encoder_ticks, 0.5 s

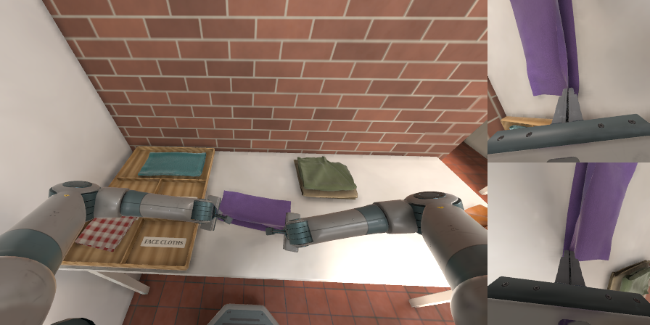R joints 59 37 -110 121 22 -80 20, 476 -172 825, 42 -6 -91, 90 -14 42, 1. L joints 58 36 -103 112 24 -68 -5, 546 133 826, 44 -8 -89, -88 16 -45, 2. Torso joints 861. Base. Head 2 45. Camera 137 3 1588, 70 2 -71, 3 -100 0
2715,2471,796,3429,2294,1132,2273,1,2711,2457,872,3327,2322,1271,1989,2,861,0,0,2048,2069,2560

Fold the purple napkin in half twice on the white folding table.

2711,2472,794,3439,2288,1122,2279,0,2710,2460,872,3335,2319,1267,1992,0,861,0,0,2048,2069,2560
